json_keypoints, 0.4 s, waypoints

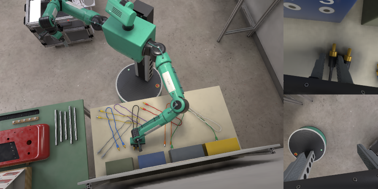R 347 -434 375, 0 0 -100, 0 -100 0, 110. L 654 440 15, 24 17 -95, 61 -80 1, 24. Base. Camera 729 568 1546, -28 -21 -94, -53 85 -3
{"right": {"points": [347.5, -434.2, 494.9, 347.4, -369.0, 375.0, 347.5, -499.0, 374.8]}, "left": {"points": [625.3, 418.7, 129.1, 667.6, 422.0, 14.7, 640.9, 457.2, 14.4]}, "base": [0.0, 0.0, 0.000]}

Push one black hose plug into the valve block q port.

{"right": {"points": [347.2, -433.3, 495.1, 347.1, -368.2, 375.2, 347.2, -498.2, 375.0]}, "left": {"points": [626.3, 417.7, 128.0, 661.1, 430.7, 13.4, 648.9, 446.7, 13.3]}, "base": [0.0, -0.3, -0.001]}
